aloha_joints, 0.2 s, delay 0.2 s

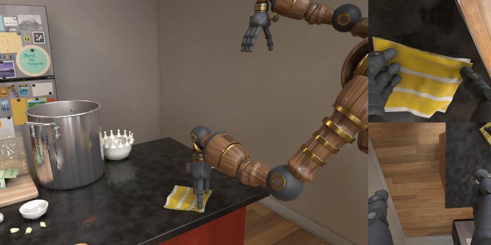R joints 111 -21 6 8 -116 -67, 667 15 1461, 0 0 -100, 0 100 0, 126, tips 0 -75 145, 23 74 147, 0 74 147, -23 74 147. L joints 19 25 83 22 -105 -43, 533 427 938, -5 3 -100, -77 63 6, 92, tips 0 57 144, 23 -56 146, 0 -53 147, -23 -53 147. Torso joints 908. Camera -248 1031 1514, 79 -54 -28, -56 -83 0
[0.332, 0.436, 1.447, 0.384, -1.838, -0.750, 0.73, 0.000, 0.057, 0.144, 0.023, -0.056, 0.146, 0.000, -0.053, 0.147, -0.023, -0.053, 0.147, 1.942, -0.367, 0.113, 0.145, -2.028, -1.162, 1.00, 0.000, -0.075, 0.145, 0.023, 0.074, 0.147, 0.000, 0.074, 0.147, -0.023, 0.074, 0.147, 0.908]

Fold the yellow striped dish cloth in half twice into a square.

[0.285, 0.475, 1.482, 0.471, -1.773, -0.694, 0.74, 0.000, 0.056, 0.145, 0.023, -0.058, 0.146, 0.000, -0.054, 0.147, -0.023, -0.054, 0.146, 1.942, -0.367, 0.113, 0.146, -2.029, -1.162, 1.00, 0.000, -0.075, 0.145, 0.023, 0.074, 0.147, 0.000, 0.074, 0.147, -0.023, 0.074, 0.147, 0.908]
